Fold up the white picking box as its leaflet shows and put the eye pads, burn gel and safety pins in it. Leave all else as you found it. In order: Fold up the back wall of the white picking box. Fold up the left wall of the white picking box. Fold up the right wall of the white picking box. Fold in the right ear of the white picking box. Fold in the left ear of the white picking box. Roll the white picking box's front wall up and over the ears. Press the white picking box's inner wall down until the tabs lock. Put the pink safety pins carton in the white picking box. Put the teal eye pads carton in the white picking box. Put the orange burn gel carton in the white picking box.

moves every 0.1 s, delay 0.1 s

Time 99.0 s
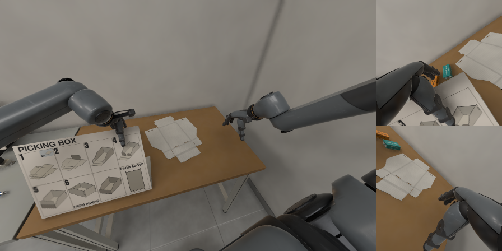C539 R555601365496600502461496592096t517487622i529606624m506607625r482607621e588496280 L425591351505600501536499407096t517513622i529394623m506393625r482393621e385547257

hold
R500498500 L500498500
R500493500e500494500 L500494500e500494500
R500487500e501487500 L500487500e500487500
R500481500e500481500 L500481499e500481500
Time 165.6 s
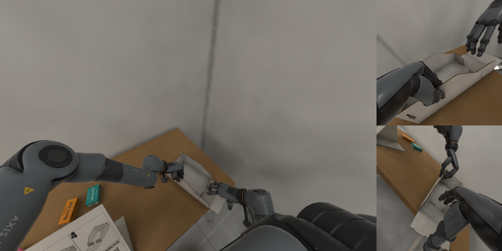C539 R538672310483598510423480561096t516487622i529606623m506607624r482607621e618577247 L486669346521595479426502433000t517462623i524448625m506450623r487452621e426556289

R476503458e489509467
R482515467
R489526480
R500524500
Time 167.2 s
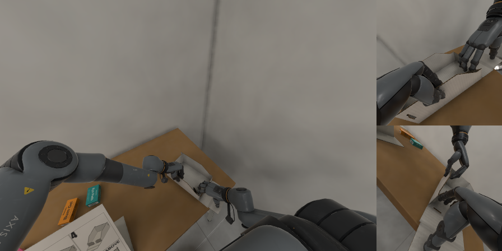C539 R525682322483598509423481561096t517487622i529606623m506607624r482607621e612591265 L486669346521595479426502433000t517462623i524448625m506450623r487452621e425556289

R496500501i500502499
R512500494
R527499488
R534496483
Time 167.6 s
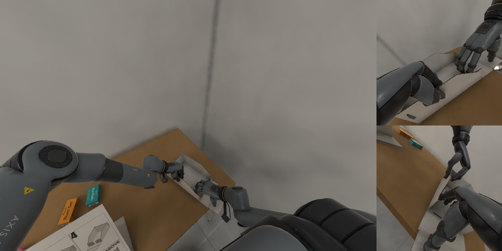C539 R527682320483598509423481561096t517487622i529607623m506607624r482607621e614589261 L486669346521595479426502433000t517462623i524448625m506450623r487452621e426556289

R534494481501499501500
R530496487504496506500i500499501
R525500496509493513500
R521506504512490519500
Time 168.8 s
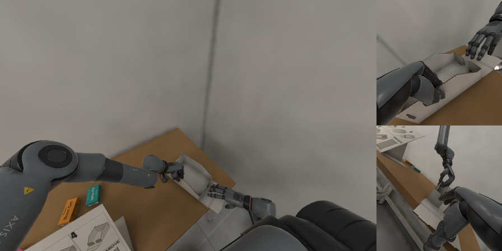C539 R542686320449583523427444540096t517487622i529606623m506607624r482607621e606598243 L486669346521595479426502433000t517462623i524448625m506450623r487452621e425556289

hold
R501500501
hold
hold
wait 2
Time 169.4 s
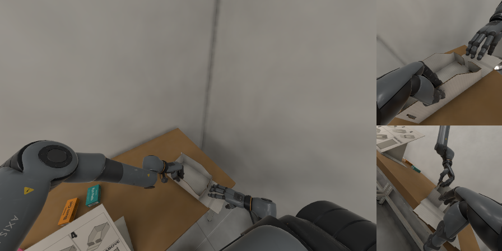C539 R542685320449583523427444540096t517487622i529606623m506607624r482607621e606597243 L486669346521595479426502433000t517462623i524448625m506450623r487452621e425556289

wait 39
R493500507
R486499511
R487495510
R492491507
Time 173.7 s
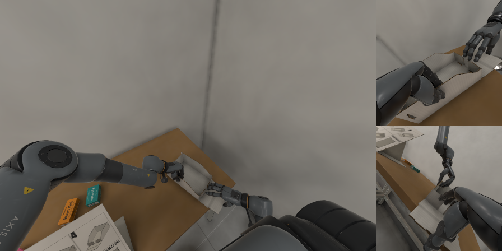C539 R538684323449583523427444540096t517485621i529606623m506607624r482607621e605599245 L486669346521595479426502433000t517462623i524448625m506450623r487452621e425556289

R496486504
R497481504t500504501
R496479505t500505502
R493478507
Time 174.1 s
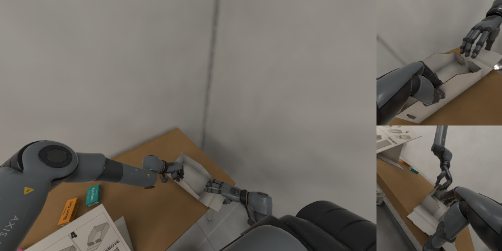C539 R537677324449583523427444540096t517485621i529606623m506607624r482607621e608595245 L486669346521595479426502433000t517462623i524448625m506450623r487452621e425556289

R490478508t500505501
R488479509t500506502
R485480512
R484482514
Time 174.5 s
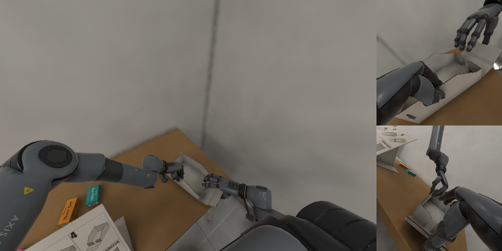C539 R532667327449583523427444540096t517486621i529606623m506607624r482607621e611591248 L486669346521595479426502433000t517462623i524448625m506450623r487452621e425556289

R483485516t500505501
R482488517
R482492517
R483494516t500503501
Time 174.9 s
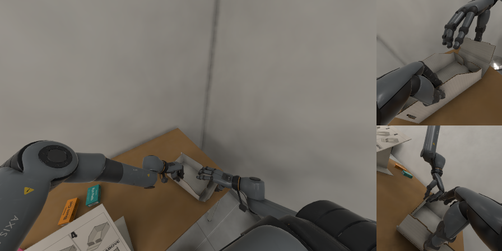C539 R525661333449583523427444540096t517489622i529606623m506607624r482607621e612591255 L486669346521595479426502433000t517462623i524448625m506450623r487452621e425556289

R483495515
R487497510500500500500t500507501i500496501m500496500r500496500
R507504494499503497500t500507501
R528509478497505494500t500507502i500498500
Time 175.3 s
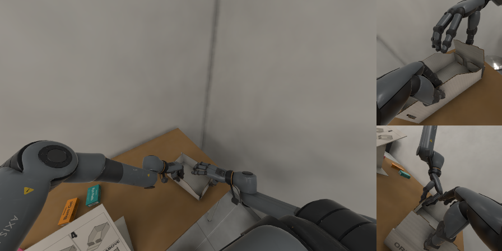C539 R522660335451584523427446542094t517493623i529603624m506604624r482604621e612592257 L486669345521595479426502433000t517462623i524448625m506450623r487452621e425556288

R541507471495506493500t500502501i500495500m500494500r501494500
R544501471495507492500t500500501i499491500m500491500r501492500
R544499471494507492500i499487501m500487501r501488500
R543501471494507492500t500506501i500497501m500499501r500495500
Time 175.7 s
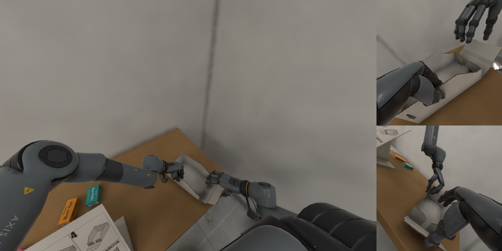C539 R541661322464591521426458553083t517494624i528593625m506595624r483595621e617577243 L486669346521595479426502433000t517462623i524448625m506450623r487452621e425556289

R542509472496505494500t500522501i500492502m500498501r500497500
R537515475497503496500t500502499i500497499m500496499r500496500
R523512486t500501498i500499499m500496499r500495500
R508505497i500501499m500496500r500495500
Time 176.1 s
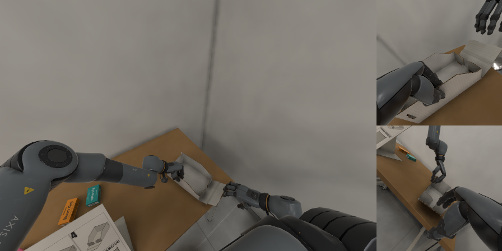C539 R557665311471594519426466558069t517503624i527588625m506591624r484589621e616570232 L486669346521595479426502433000t517462623i524448625m506450623r487452621e425556289

Rt500502499i500498500m500496500
Rt500506500i500495500m500497500r500499500
Rt501524498i499486499m500493499
Rt500507500i500497500m500498500
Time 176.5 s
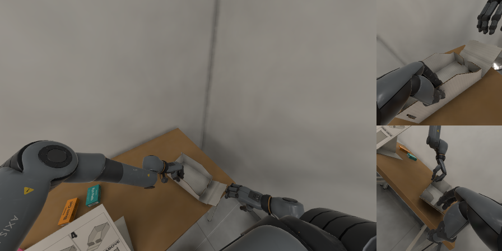C539 R557665311471594519426466558056t517512623i527583625m506586624r484587621e616570232 L486669346521595479426502433000t517462623i524448625m506450623r487452621e425556289

R500509502t500495500i500503500m500501500
R501524502t499488501
R501532502
R499531502
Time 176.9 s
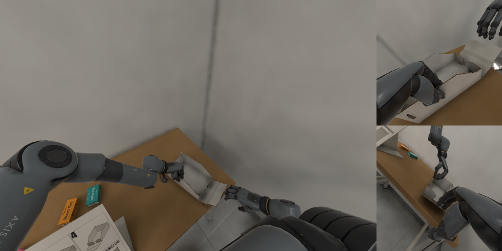C539 R557674311471594519426466558062t517508624i527586625m506587624r484587621e614577233 L486669346521595479426502433000t517462623i524448625m506450623r487452621e425556289

R494522505i500501500
R486511510
R484499512
R486489511
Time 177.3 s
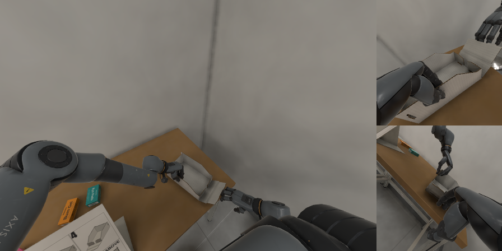C539 R552678315471594519426466558063t517507624i527586625m506587624r484587621e613583236 L486669346521595479426502433000t517462623i524448625m506450623r487452621e425556289

R488484510
R488483510m500500501
R487484510
R486485511
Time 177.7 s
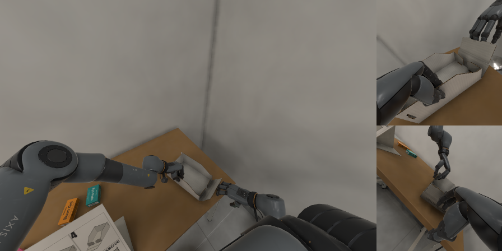C539 R546671318471594518426466558063t517507624i527586625m506586625r484587621e615580240 L486669346521595479426502433000t517462623i524448625m506450623r487452621e425556289

R486488513
R485491514
R484493514m500501499
R484494515
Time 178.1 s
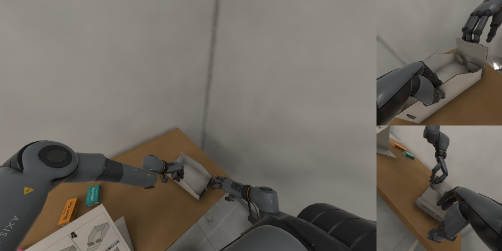C539 R540667323471594518426466558062t517507624i527586625m506586625r484587621e617580247 L486669346521595479426502433000t517462623i524448625m506450623r487452621e425556289

R481496516
R479498518
R479502518
R480507518499500499500
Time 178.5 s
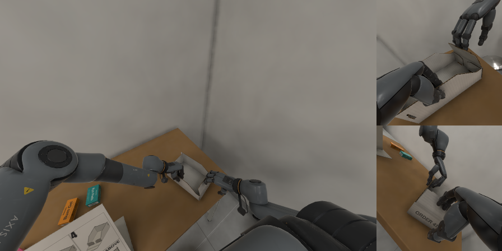C539 R531667331471594518426466558061t517507624i527584625m506586624r484587621e616583257 L486669346521595479426502433000t517462623i524448625m506450623r487452621e425556289

R482513516498500497500
R486519513497500496500i500504500
R490521509495500494500i500501500m500500501r500498500
R494520506494500492500t500507500i500496500m500498500
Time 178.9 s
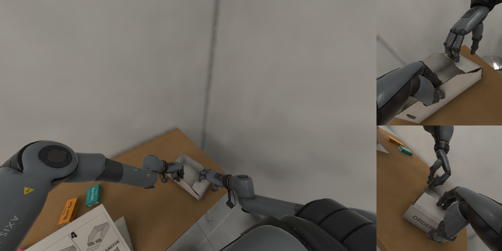C539 R526673334477596514424473560062t517507624i527586625m506586624r484586621e613587270 L486669346521595479426502433000t517462623i524448625m506450623r487452621e425556289

R497517503493500491500t501518499i499487499m500495500r501493500e496488541
R499514501492500491500t502532495i498480498m500491499e495484542
R500510501493500491500t502532492i498478496m500488498r501491500e494484537
R501507500494500492500t502520494i499482497m500491499r501493500e494484531
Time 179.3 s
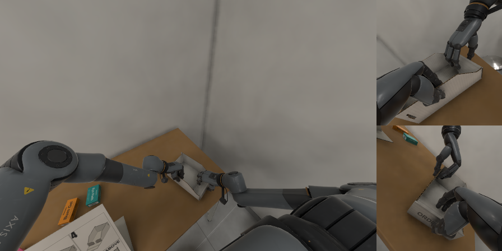C539 R525679334490599504422489562028t517530621i526573624m506577623r485579621e611581287 L486669346521595479426502433000t517462623i524448625m506450623r487452621e425556289

R500504502494500493500t502517494i499482496m500489499r501494500e492487528
R497505504494500493500t502516494i499484496m500491499r501491500
R496505504494500493500t502517494i499484496m500491499r501490500
R498505503495499493500t502519493i499485496m500494499r501491500
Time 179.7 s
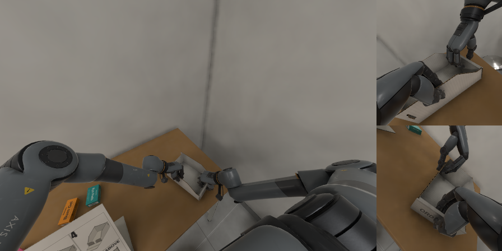C539 R526680334501600496422503563014t518534620i525564623m506566622r486568621e608576298 L486669346521596479426502433000t517462623i524448625m506450623r487452621e425556289

R499505501496499495500t502522492i499485496m500495499
R501505501t503525491i499484496m500494499r500496500 L499509499
R502505500t503527489i499483495m500493499r500495498
Rt503528488i499482494m500492498r500495498
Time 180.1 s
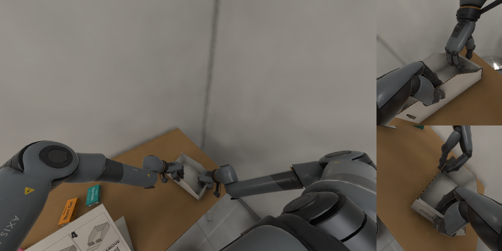C539 R526679334505600494422508562014t517534621i525564624m506565623r486564621e607574301 L486669346521595479426502433000t517462623i524448625m506450623r487452621e426556289

R502505501502500503500t504529487i498480493m500490497r500494498
R502503500506500509500t504530486r500496499
R502501499509500513500
R502500499511500515500t504531485i498480492
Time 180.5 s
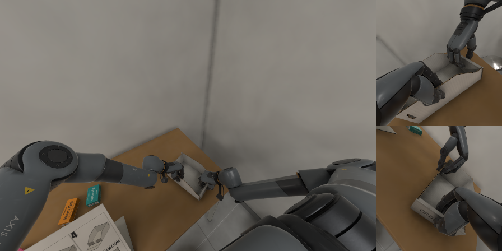C539 R526679334493600502422494562010t517536621i525562624m506563623r486562621e611579291 L486669346521595479426502433000t517462623i524448625m506450623r487452621e425556289

R503500500509500511500t505532484i498478491m500490496r500496499
R501500501504500505500t505531485i498478491m500490496r500495499
R499500502t505528486i498478491m500490496r500495498
Rr500494498
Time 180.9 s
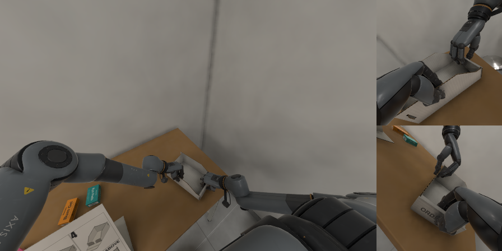C539 R527679333483598509423481561003t517540620i525559624m506560623r486561621e612585278 L486669346521595479426502433000t517462623i524448625m506450623r487452621e425556289

Rm500490496
hold
R496501502498500497500
R494503503493500492500
R496504503492500490500t503516494i499489496m500495498r500498499
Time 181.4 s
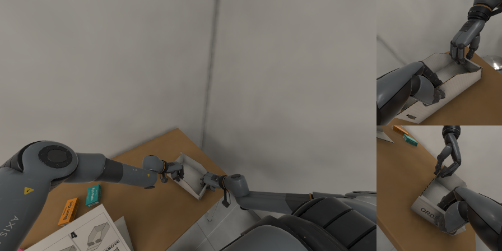C539 R526679334487599507422485561003t516539620i525558624m506559623r486560620e611581287 L485669346521596479426502433000t517462623i524448625m506450623r487452621e425556289

R498504502t500501499i500501500m500501500r500501500e494487525
Rt500500499i500502500m500502500r500502500
Rt500500499i500503500m500503500r500503500
Rt500500499i500503500m500503500r500503500
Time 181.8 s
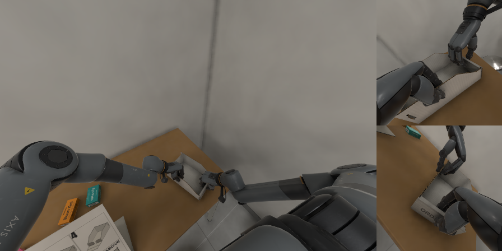C539 R527680334494600502422494562007t516536621i525560624m506561623r486561620e610578293 L486669346521595479426502433000t517462623i524448625m506450623r487452621e425556289

Rt501500500i500503500m500503500r500504500
Rt501492501i501508500m500507501r499506501
R500501501t501489502
Rt500488502m500504501r500504501
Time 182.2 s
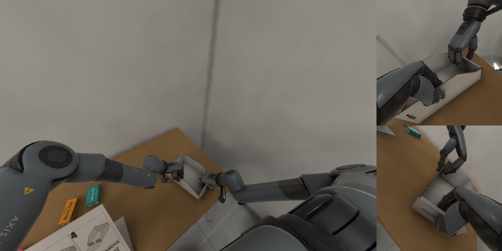C539 R526680334494600501422494562017t517532621i525566624m506566623r486567621e610578292 L486669346521595479426502433000t517462623i524448625m506450623r487452621e425556289

Rt500494502m500502501r500502500
R500492501t500495501i500504500m500504500r500504500
R501477501m500504500
R504472499496500495500
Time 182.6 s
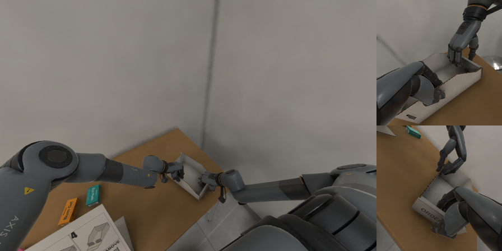C539 R527675334494600502422494562033t517522623i526572624m506571624r485572621e611574293 L486669346521595479426502433000t517462623i524448625m506450623r487452621e425556289

R510479494490500487500
R512491493489500486500
R508503496494500492500
R503510499
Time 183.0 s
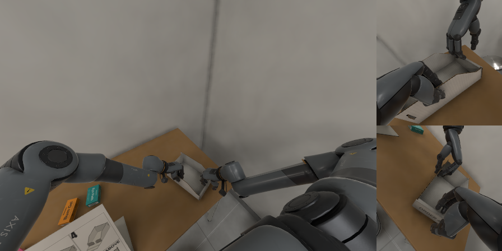C539 R531670331509599490422513561034t517521623i526572624m506573624r485572621e609562302 L486669346521595479426502433000t517461623i524448625m506450623r487452621e426556289

R501512499
R502514498i500502501
R504515498i500503502m500501501
R505515497i500505503m500503502 Lt503477491i499513495m500505498r500503499
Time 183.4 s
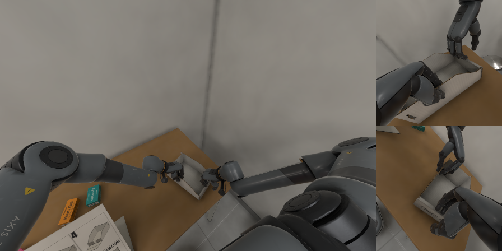C539 R530671332508599492422511561031t517521623i526568623m506570623r485572621e609563302 L486670346521596479426502433000t517461623i524448625m506450623r487452621e425556289

R505515496i501507503 Lt500501500i500501500m500501500r500501500
R506512496i501508503m500505502 L499502499i500499500m500499500r500499500
R507505496i501509503m500506502 L499490499t500502500i500499500m500499500r500498500
R505498497499500499500i501510503 L500478500t500499499i500501499m500500499r500500499
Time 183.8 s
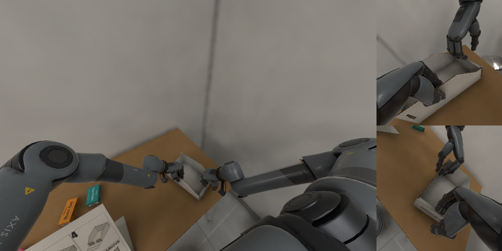C539 R531670331507599491422511562032t517521623i526569624m506571624r485572621e609562301 L486669345521595479426501433000t517464624i524446625m506448624r487451621e425554289

R501494500502500502500i501509502 L499471500t500500499i500500499m500500499r500500499
R494493504506500507500m500500499 L500477498t500505500i501492500m500493500r499492500
R488497508508500510500i500500499m500498499 L500490498t500511500i502484500m500485501r498483501
R489502508507500509500i500496498 Lt500516500i502481499m500485501r498479501
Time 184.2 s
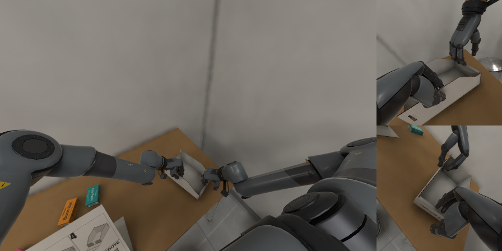C539 R529668332498600498422500562038t517521623i526578626m506574625r485572621e612563297 L485659345521595479426501433013t517469624i525438625m506441624r487443621e422547287

R494502504i500495498 L500501500t500515500i502484500m500484501r498480500
R498501501m500499500 Lt500509500i501492500m500488500
Ri500498500 Lm500492500
hold
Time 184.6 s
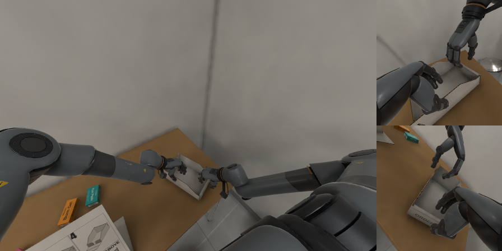C539 R527668333494600501422495562035t517521623i526573624m506573625r485572621e612566295 L485659344521595478426501433042t517483623i526424625m506425624r485424621e422546287

hold
hold
R500500499
R500500498
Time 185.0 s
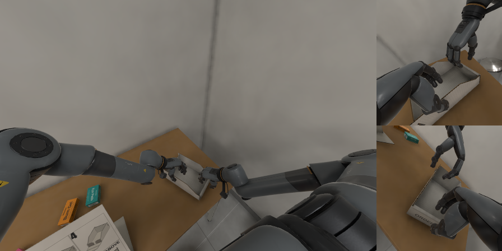C539 R527668333494600501422495562035t517521623i526572625m506572625r485572621e612566295 L485659345521595478426501433043t517483623i526424625m506424624r485423621e422546287

hold
hold
hold
R498510503501496501500r500498500 L500486501
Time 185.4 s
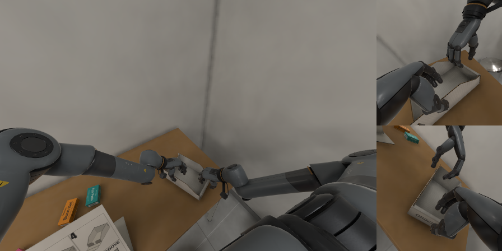C539 R527669333494600501421495561035t517521623i526572625m506572625r485572621e612566295 L486658344521595478426501433043t517483623i526424625m506424624r485423621e422546287

R496519506501492502500t500505500i500497500m500498500r500496500 L499471501
R496522504t500501500i500498500r500498500 L499461501
R498519501500498500500t500501500i500499500m500499500r500498500 L499460500
R500511499t500508498i500495499m500497499 L499474499
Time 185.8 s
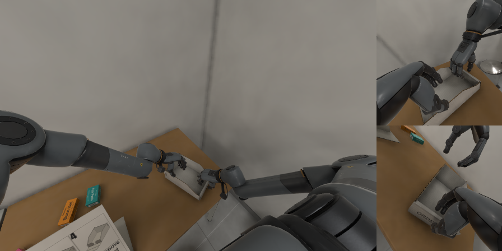C539 R525677334493600501417493556031t517523623i526570625m506571625r485569621e610574295 L485644345521595479426501433043t517483623i526424625m506424624r485423621e424532285

R500504499t500501500i500498500m500498500
Rt500503500i500498500 L500500499
Rt501507499i500496499m500497500r500495500
Rt500502500i500496500m500496500
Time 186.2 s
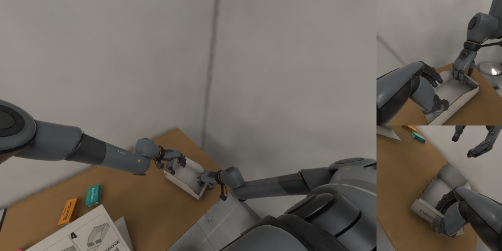C539 R526678334493600501417493556023t517528623i525567624m506568624r486568621e610575295 L485642345521595478426501433043t517483623i526424625m506424624r485423621e425529285

Rt500502501m500495500r500495500
Rt499500501i500498501m500496500r500495500
Rt500502500i500497500m500495500r500495500
Rt500504500i500496500m500495500r500494500
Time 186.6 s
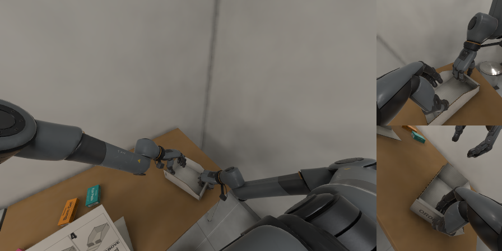C539 R525678334493600502417493556014t517531623i525562624m506562624r486560621e610575295 L485642345521595478426501433043t517483623i526424625m506424624r485423621e424529286

Ri500495500m500495500r500494500
Rt500503500m500495500r501494500
Rt500504500i500495500m500495500r500499500
Rt500499500i500495500m500495500
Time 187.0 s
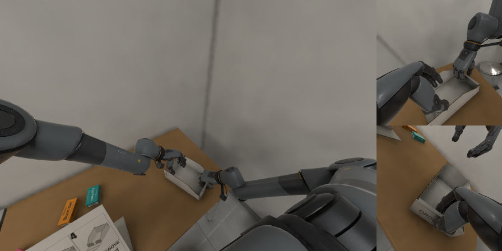C539 R525678334493600502417493556008t517533624i524558625m506557625r487556622e610575295 L485642345521595478426501433043t517483623i526424625m506424624r485423621e425529285

Ri500495500m500500499
Rt500506499i500498499m500499499r500498499
Rt501515496i500496498m500498499
Rt502522493i499492496m500495498r500497499
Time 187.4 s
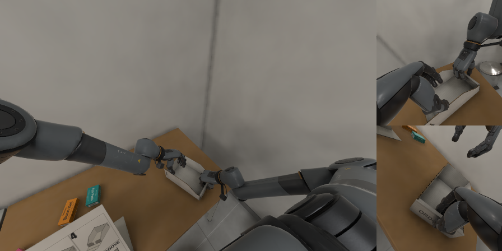C539 R526678334493600501417493556006t517533624i524556625m506556624r487556621e610575295 L485642345521595478426501433043t517483623i526424625m506424624r485423621e425529285

Ri499490496m500494498r500497499
R499500500t502519493i499489496m500493497 L498497499
R494500502500501500500 L487485491500498500500
R486500504500503500500 L474473483500495500500
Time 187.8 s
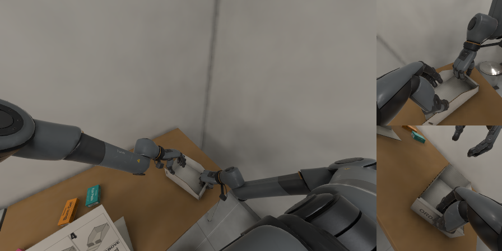C539 R524678335493600502417493556004t517535623i524556625m506555624r487555621e609575295 L482639343521595479427501432043t517483623i526424625m506424624r485423621e421527283

R474500506500505500500 L468467480500494500500
R462500508500506500500e482519516 L467466479499494500500
R456500509500507500500e477523517 L468467479499494500500
R455500509500508500500e474527515 L469468479499494500500
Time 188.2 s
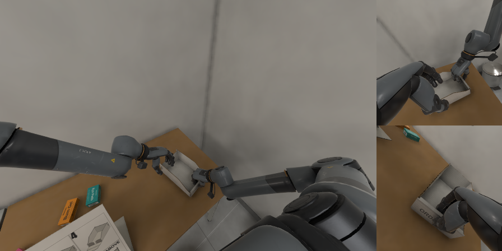C539 R510678338493600502423493563004t517535623i524556625m506555624r487555621e602583302 L469624335523596481434501425043t517483623i526424625m506424624r485423621e407515270

R454501509500509500500e470529513 L469471481499495500500
R455501510501508500500e467528512 L469475482499495500500
R466501507501506500500e474520508 L476482486499496500500
R478501504500504500500 L484490491499497500500e497489484
